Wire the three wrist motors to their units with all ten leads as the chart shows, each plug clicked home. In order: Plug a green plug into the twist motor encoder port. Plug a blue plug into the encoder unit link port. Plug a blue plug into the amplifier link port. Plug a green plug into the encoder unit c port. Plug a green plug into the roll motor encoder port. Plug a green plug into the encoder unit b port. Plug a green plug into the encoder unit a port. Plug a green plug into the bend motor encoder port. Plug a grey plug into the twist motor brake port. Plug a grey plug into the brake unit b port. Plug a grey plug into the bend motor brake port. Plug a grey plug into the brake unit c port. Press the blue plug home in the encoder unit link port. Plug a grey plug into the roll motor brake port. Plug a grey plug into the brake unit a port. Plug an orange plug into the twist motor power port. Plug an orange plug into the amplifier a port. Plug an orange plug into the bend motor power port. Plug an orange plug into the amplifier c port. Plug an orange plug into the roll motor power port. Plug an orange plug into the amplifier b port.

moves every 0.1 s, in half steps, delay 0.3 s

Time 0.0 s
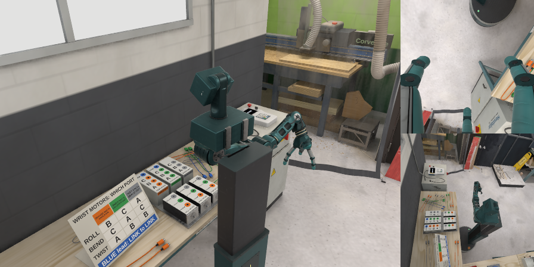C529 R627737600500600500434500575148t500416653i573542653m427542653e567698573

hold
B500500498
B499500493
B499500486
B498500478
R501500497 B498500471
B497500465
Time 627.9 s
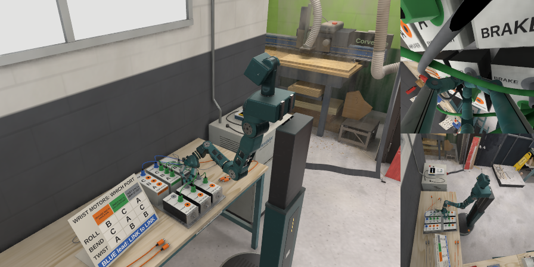C529 R472786622474580446595533502005t500485653i502501648m487507653e544755603

R499504498t500510496i498499499m512493494
Rt500511495i497498498m514492493
R500506500t500512494i496498497m515491492
hold
R499506498
R499508498
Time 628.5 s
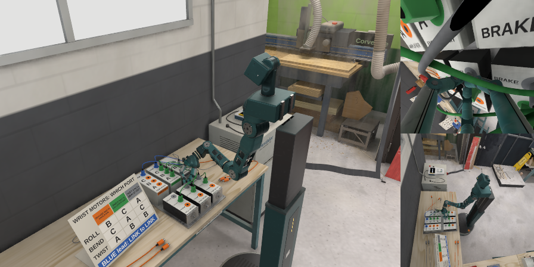C529 R472786622474580446594533502005t500485653i503501648m487508653e544755603

hold
R500508500
hold
R499510498
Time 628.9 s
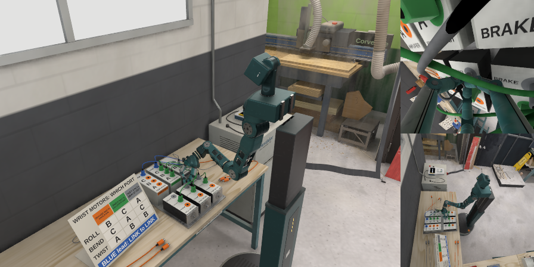C529 R472786622474580446594533502005t500485653i502501647m487508653e544755603

hold
hold
hold
hold
hold
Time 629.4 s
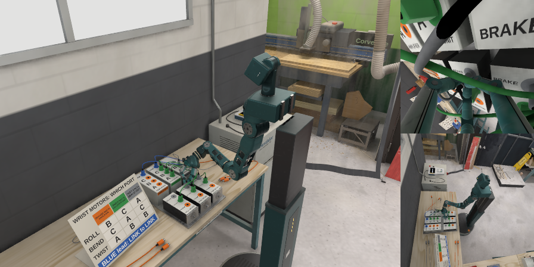C529 R472787622473580446594533502005t500485653i502501647m487508653e544755603

Rt500514493i494497496m517490490
R499510498
Ri494496496m518490490
R499512498
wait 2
R499506498
R499508498
hold
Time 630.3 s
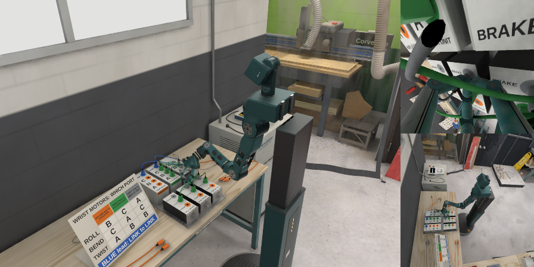C529 R472788622474580446594533502000t500488651i500500646m489506652e545755603

R499508498
hold
hold
R497506497
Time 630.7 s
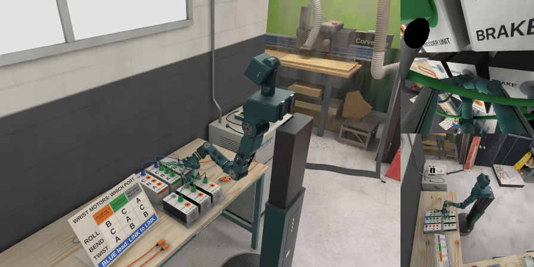C529 R472788622474580446594533502000t500488651i500500646m489506652e545755603

hold
hold
hold
R499504498t500510495i497498498m514492491
R499502498t500509496i498499500m512493493
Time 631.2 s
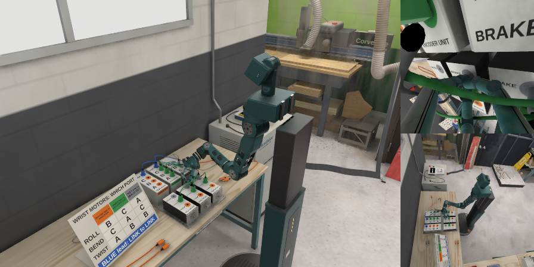C529 R472788622474580446594533502000t500488651i500500646m489506652e545755603

Rt500508496i499500500m511494493
R499500498t500507497m510494494
Ri500500501
R499498498t500506497i501500501m509495495
Rt500503498i504502502m506497496
R499498498t500498500i510506504m500500499
Rt500494501i514508505m496503500
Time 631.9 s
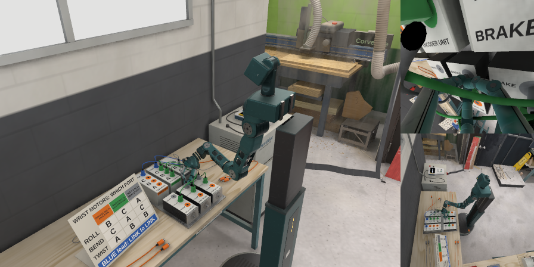C529 R472788623474580446595532502000t500488652i501501647m490506652e545755603

Rt500494501i513507505m495503501
Rt500494501i510506503m494503501
Rt500495501i507504502m495503501
R499498498503500497500t500494501i507504501m494503501
R498496496508500494500t500497500
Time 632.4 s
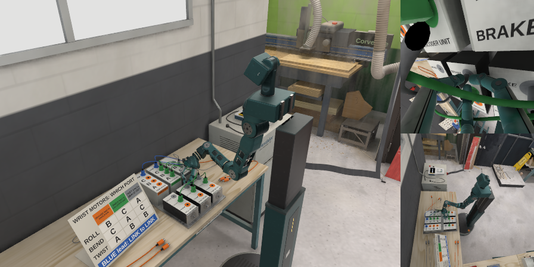C529 R472788622474580446595532502014t500484652i513507652m487508652e545755603

R496496495510500494500t500500499m496502500
R495496493510500494500i498499499
R494498490510500494500t500501500i496498499
R494498490510500494500m499500500
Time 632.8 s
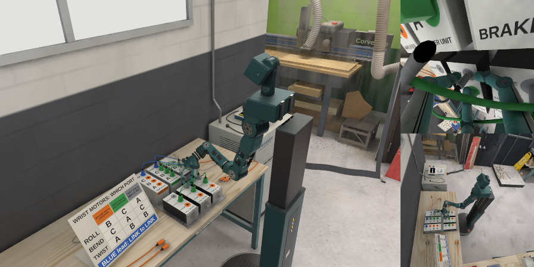C529 R472787622476582448595530504029t500478653i521512653m481511653e544755602

R494498492508500492500m501500500
R497500493507500495500
R498500494m502499500
R499500498502500499500
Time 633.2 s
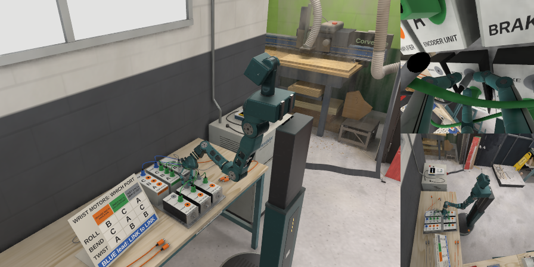C529 R471787620480587454596526506027t500479652i519511653m479512653e544755601

hold
hold
Rt500503500i498499500m502499500
Rt500505500i496497500m504497500
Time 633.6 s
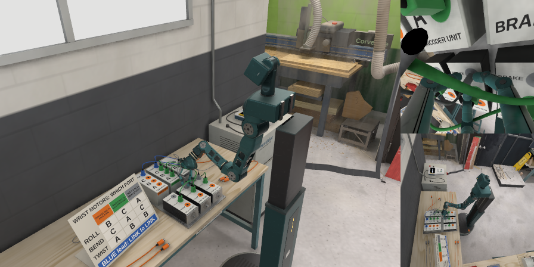C529 R470787620482588457597523506025t500479652i518510653m481511652e543755600

R501500497t500505500
Rt500505500i495497500m504497500
Rt500505500i495497500m505497500
Rt500501500i499499500m501499500
Rt500509496i489493494m511493494
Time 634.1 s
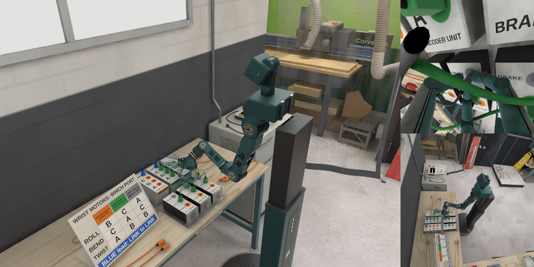C529 R470787620482588457597523506017t500484653i515509653m485509653e543755600

R500502500t500517491i479488487m521488487
Rt500521489i474485483m525485483
Rt500519490i477487485m523487485
Rt500520489i475486483m524486483
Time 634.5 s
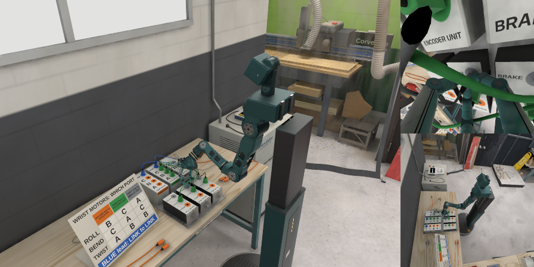C529 R470787620482588457597523506014t500485653i513508653m486508653e543755600

Rt500519489m524486484
Rt500517491i478487486m521488486
Rt500519490i476486484m523487485
hold
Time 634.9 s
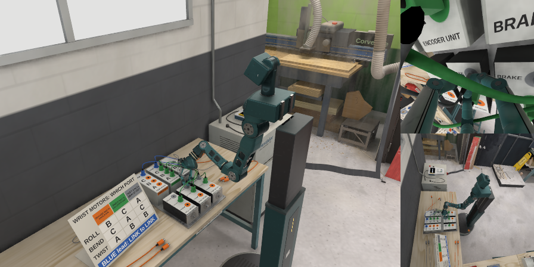C529 R470787620482589457597523506011t500487652i513507653m488507652e543755600

hold
hold
R499502498
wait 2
R500504500t500518490i477487485
hold
R499506498
R499508498
hold
R497510499
hold
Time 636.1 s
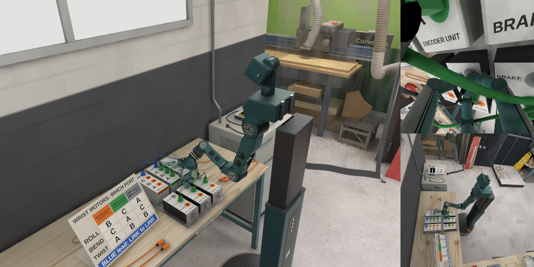C529 R471787620482588457597523506011t500487652i512507653m488507652e543755600

R498512496
hold
R498514496
R499514498
R498512496
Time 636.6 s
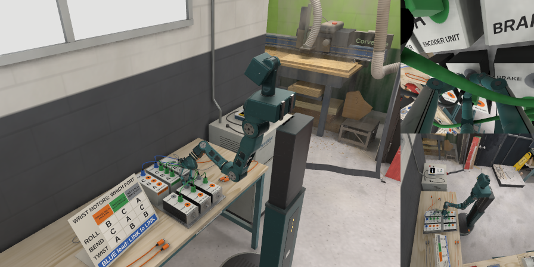C529 R470787620481588457597523506011t500487652i512507652m488507652e543755600

R498512496
hold
R499514498
hold
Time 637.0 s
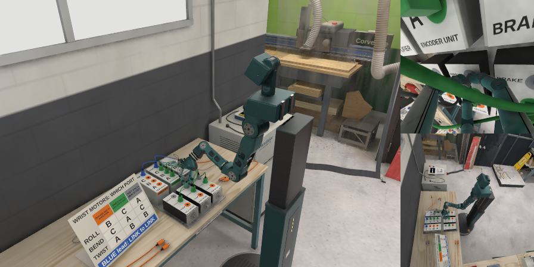C529 R470788620482588457597523506011t500487652i512507652m488507652e543755600

R499516498
hold
R497502499
hold
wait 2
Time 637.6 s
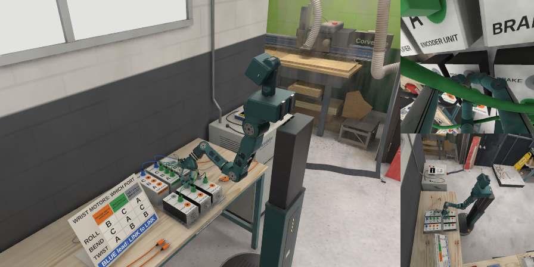C529 R470788620481588457597524506011t500487652i512507652m488507652e543755600

hold
hold
R499500498
hold
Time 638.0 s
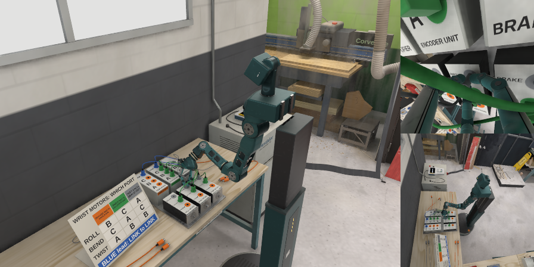C529 R470788620482589457597523507011t500487652i512507652m488507652e543755600

R499498498t500516491i480488487m520489487
R500496500t500514493i482490489m518490490
Rt500513493i483490490m517490490
R500494500
Rm517490490
hold
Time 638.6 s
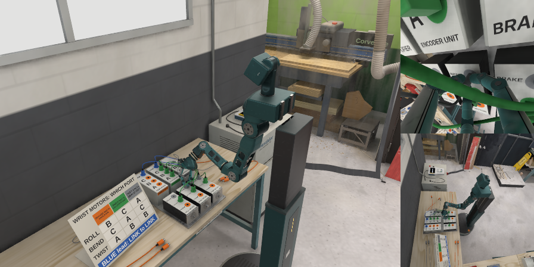C529 R470788620482589457597523507011t500487653i512507653m488507652e543755600

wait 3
R500494500
R500492500t500515492i481489488m518489488
R500490500t500517491i479488486m520488487
Rt500518490i477487485m522487485
hold
R501494497
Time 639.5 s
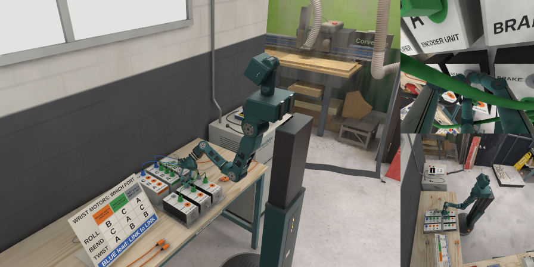C529 R470788620482589457597523506011t500487653i513507653m488507653e543755600

hold
hold
hold
R501498497502500499500
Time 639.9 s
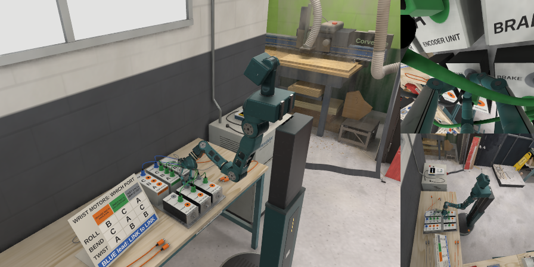C529 R470787620482589457597523506011t500487653i513507653m488507652e543755600

R501498497506500498500
R501500497507500497500
R499500498506500498500t500515492i481489488m519489488
R499500498504500498500t500513494i484491491m516491491
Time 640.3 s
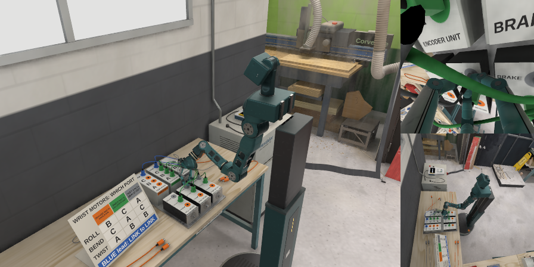C529 R470787620482589458597522507011t500487652i512507653m488507652e543755600

hold
Ri483490490
hold
hold
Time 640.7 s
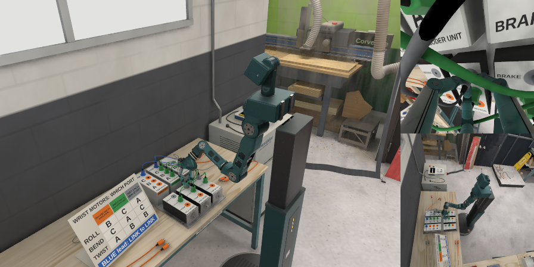C529 R470787620484591462598521508011t500487653i512507653m488507652e543755599

R500502500t500512494i484491491m515491491
R502504499
hold
R502506499t500514493i483490490m517490490
Rt500515492i481489488m519489488
Rt500517491i479488487m521488487
R500508500
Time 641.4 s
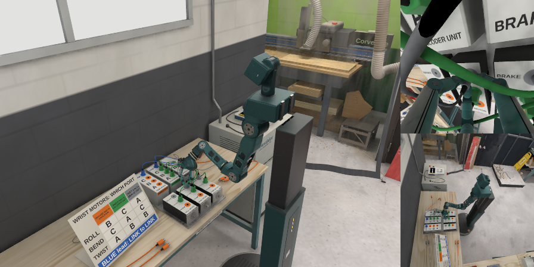C529 R470787620483591462598521508011t500487653i512507653m488507652e543755599

Ri479488486
hold
hold
hold
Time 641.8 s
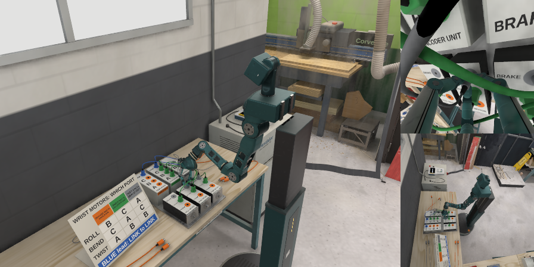C529 R470787620483591462597521508011t500487653i512507653m488507652e543755599

hold
R501510497
hold
R502512499
R500512500
R500512500
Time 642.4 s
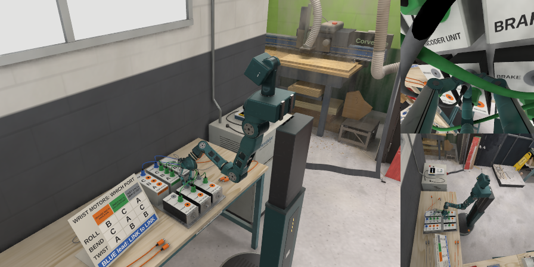C529 R470788620483591462597521507011t500487653i512507652m488507652e543755599

hold
hold
hold
hold
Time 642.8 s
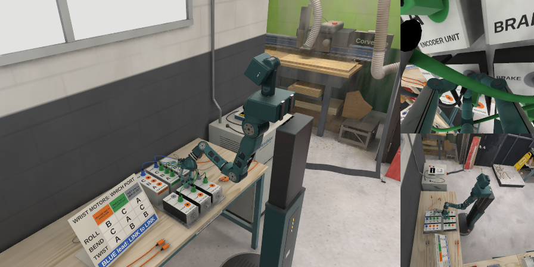C529 R470788620483591462597521508010t500487653i512507652m488507652e543755599

hold
R500510500
R500512500
hold
R500514500
R500516500
hold
R500516500t500517490i479488486m522488486
hold
Rt500518490
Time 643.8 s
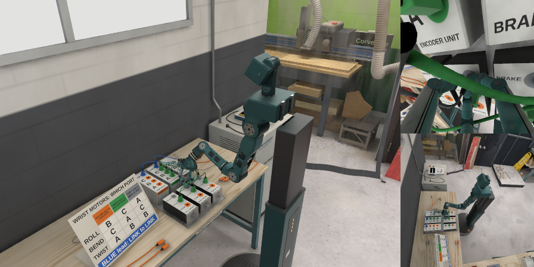C529 R470788620483591462597521508010t500487653i511507652m488507652e543755599

Rt500519490i478487485m523487485
Rt500520489i477487484m524486483
Ri476486484
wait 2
R499514498
R501510497
R501508497
R500504500
R500502500
R502500499
R502498499
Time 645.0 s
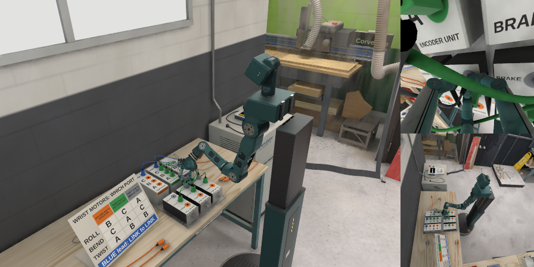C529 R470788620483591462597521508010t500487652i511507652m488507652e544755599

R502496499t500517491i479488486m521488486
Rt500515492i481489488m519489488
Rt500514493i483490490m517490490
hold
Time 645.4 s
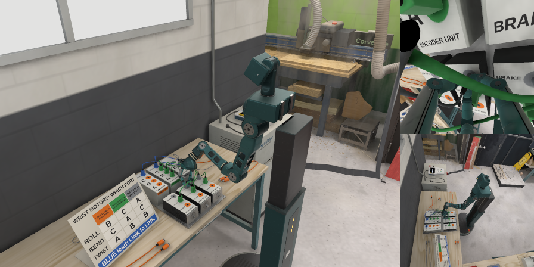C529 R470788620484591462598521508010t500487652i512507652m488507652e544755599

Rt500515492i481489488m519489488
R500496500t500518491i478487486m522488486
R500494500t500519489i477486484m523486484
R500492500t500514493i483490490m517490490
R500490500
R500488500t500515492i481489488m519489488
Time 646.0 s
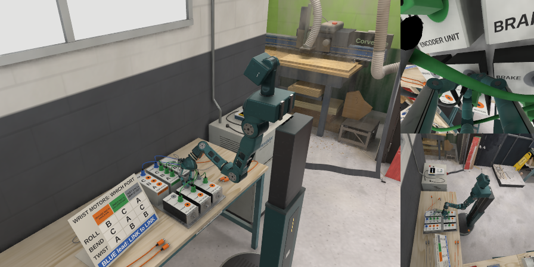C529 R470788620484591462598520508011t500487652i512507653m488507652e544755599

R502488499t500517491i479488486m520488487
R502488499t500518490i478487485m522487485
R500488500
R500492500t500513494i484491491m516491491
